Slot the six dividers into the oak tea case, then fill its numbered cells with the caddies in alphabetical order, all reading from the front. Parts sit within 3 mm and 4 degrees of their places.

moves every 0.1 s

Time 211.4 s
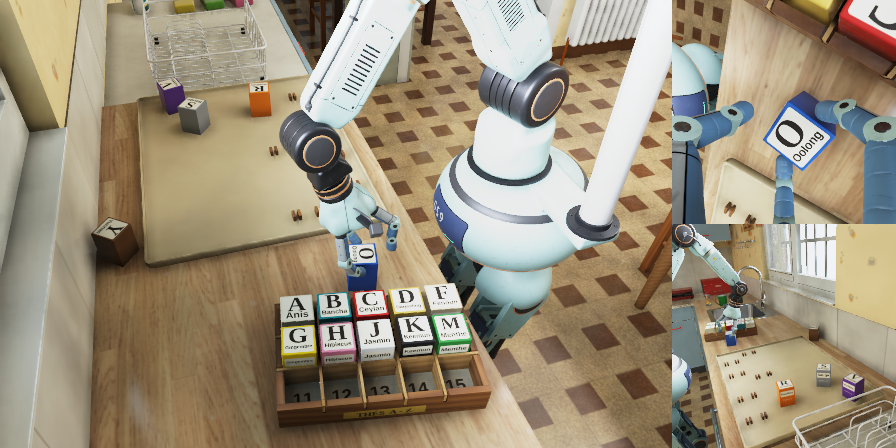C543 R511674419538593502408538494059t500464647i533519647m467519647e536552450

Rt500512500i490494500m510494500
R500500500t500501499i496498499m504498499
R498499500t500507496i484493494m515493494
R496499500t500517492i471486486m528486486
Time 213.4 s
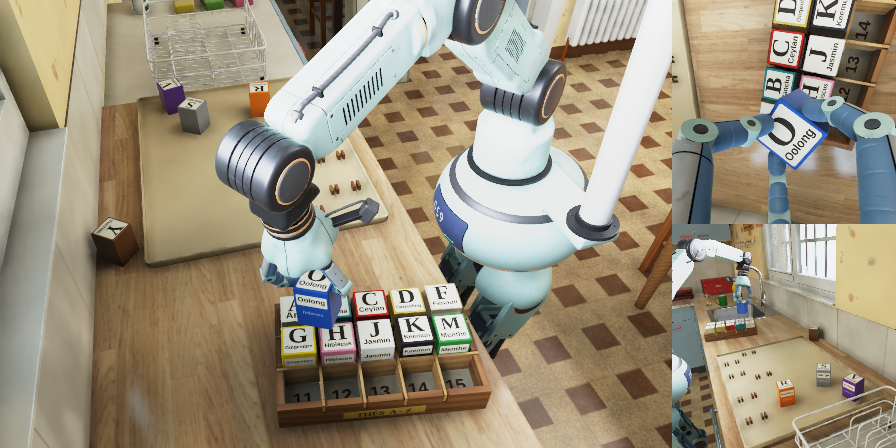C543 R490643375516595528483530406039t500481642i530509645m470509645e535567426

R482506459497467498500
R485515464498476498500
R488522471498486499500t500514492i464490482
R492521483499494500500
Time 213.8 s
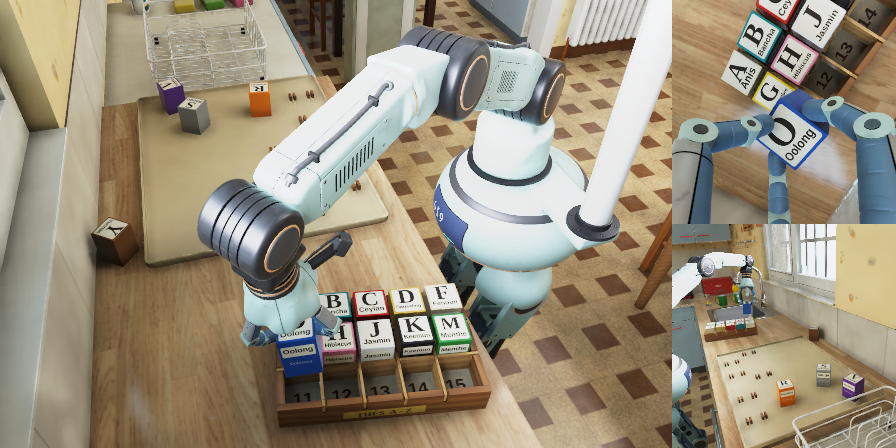C543 R484650360509595529514528405039t500481642i530509645m470509645e530587413

R497515493
R499508498
R500502500499500501500
hold
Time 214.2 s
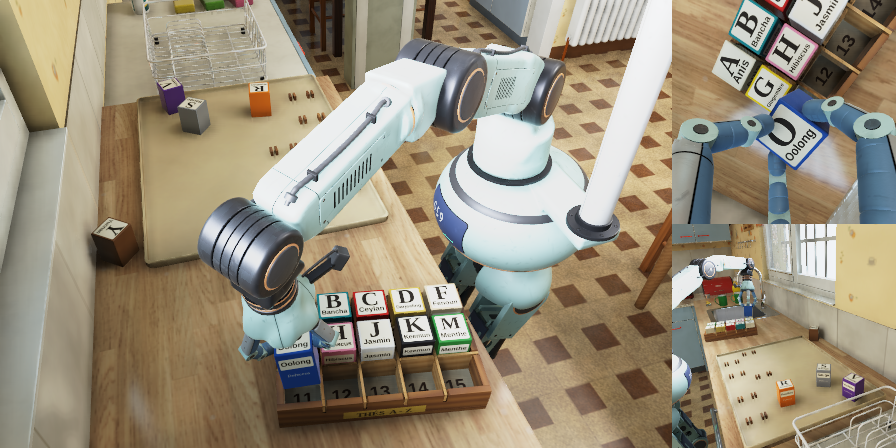C543 R483653359508595529514527405039t500482642i530509645m470509645e530590411

hold
R500510500499500500500m536489482
R500519500
R501519501499500500500
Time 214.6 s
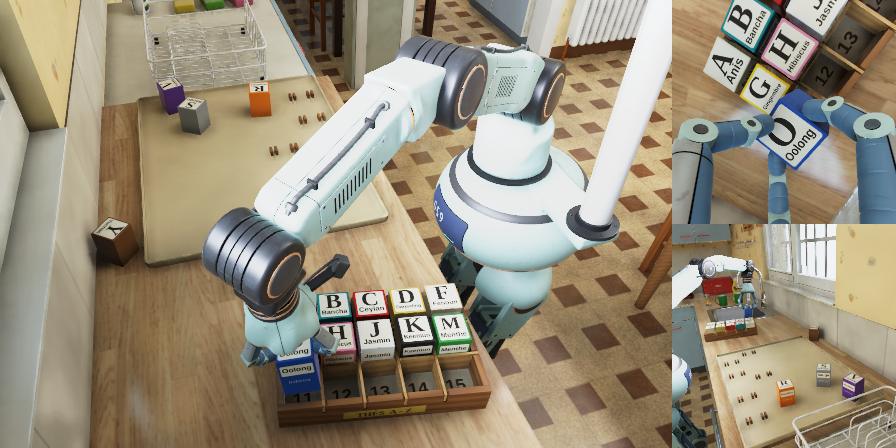C543 R483658359508596528514526405039t500482642i530509645m470509645e530589411

R501514500
R500509500
R499506501
R498503503
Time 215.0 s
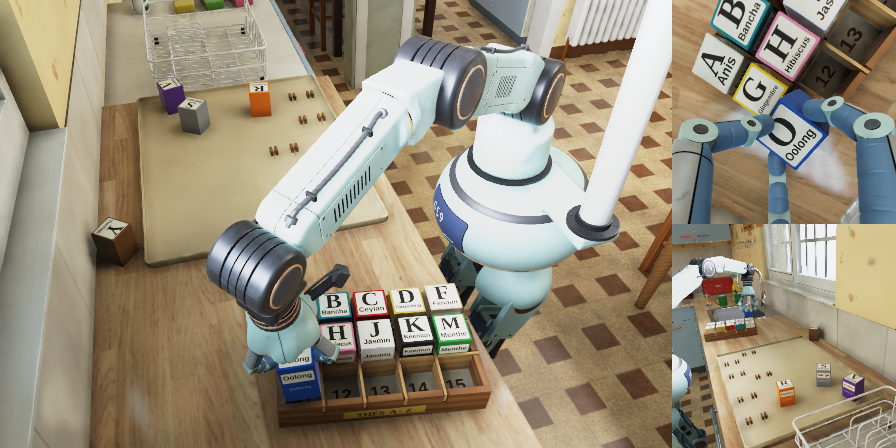C543 R483662360508596527514526404039t500482642i530509645m470509645e530589412

R497501505
R498501504
R499503501i464490482
R501505499502500501500
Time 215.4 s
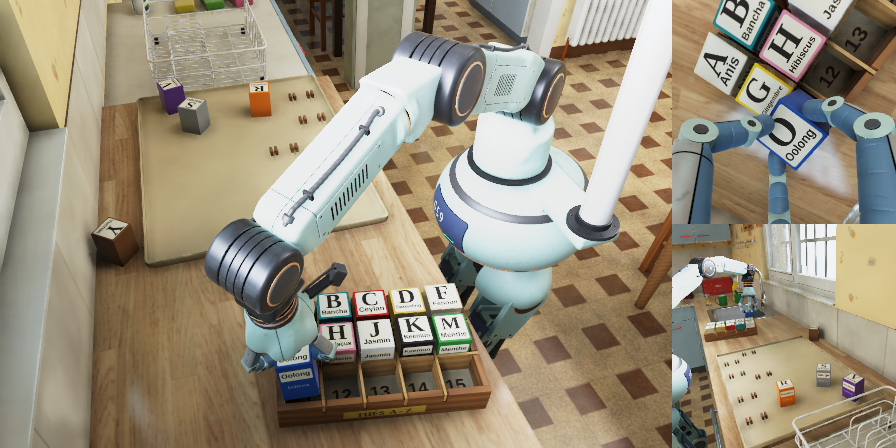C543 R483663361508596527514526404038t500482642i530509645m470509645e529589412

R502507498503500503500
R502505499
R501502500m536489482
hold
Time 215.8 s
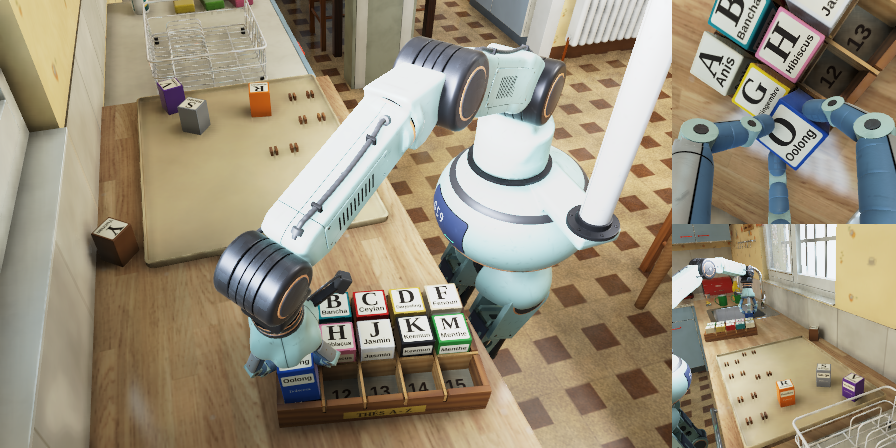C543 R483665360506595529513528405038t500482642i530509645m470509645e530590411

hold
R503503497504500505500i464491482
R505507494507500508500
R505510494507500507500
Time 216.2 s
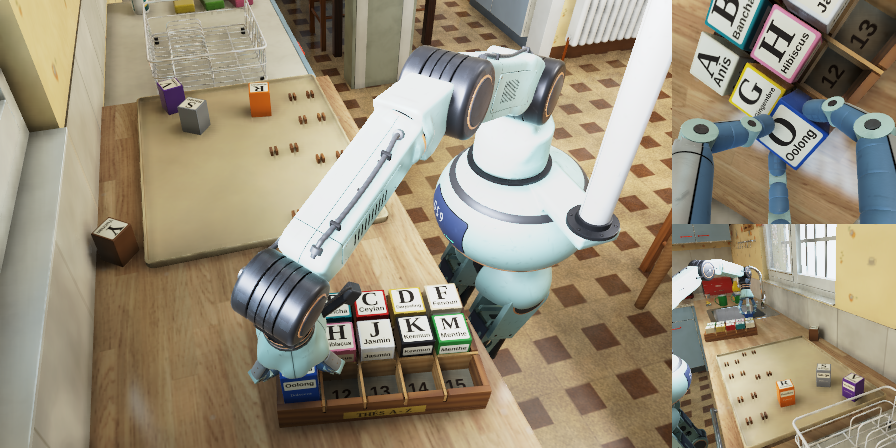C543 R484667359499594535511535407038t500482642i530510645m470509645e532592409

R503511497504500505500
R502511499
R500510500m536490482
R500508500
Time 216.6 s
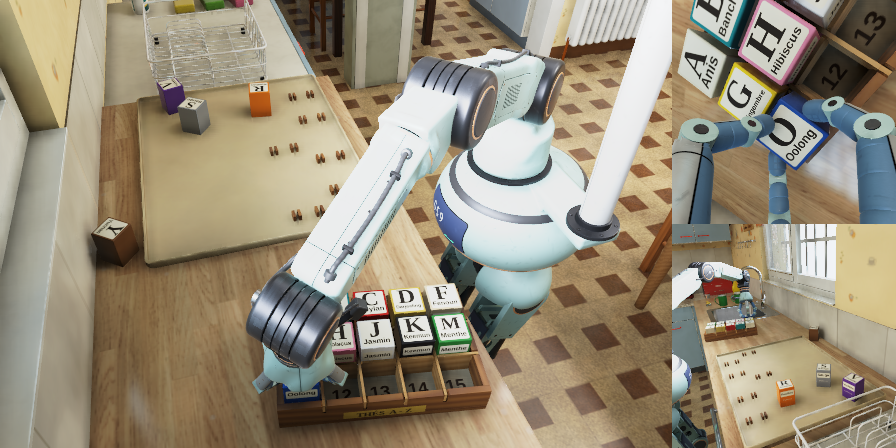C543 R485671359496593537510538408038t500482642i530510645m470509645e533594407

R500504500
R501501500
hold
R500500500
hold
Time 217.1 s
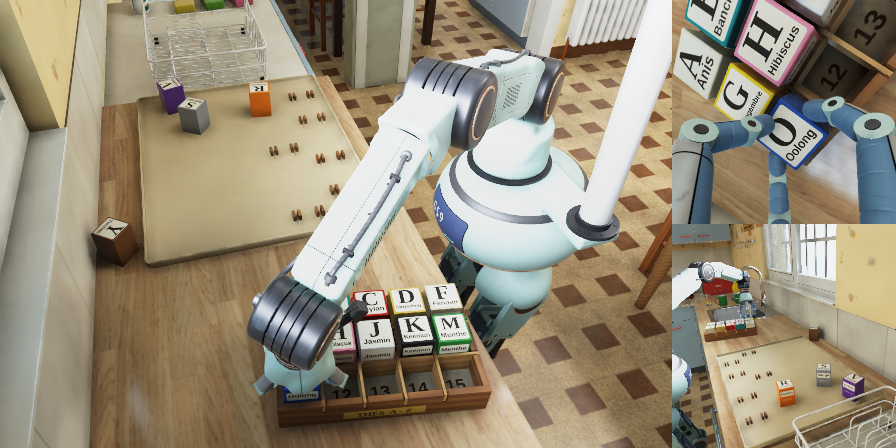C543 R485672359496593537510538408038t500482642i530510645m470509645e533594407

R500500501501500500500t500510494i473489488m527489488
R500499502t500504498i490497497m510497497
R500499504t500499500i501501500m499501500
R500497505t500497500i502502500m498502500
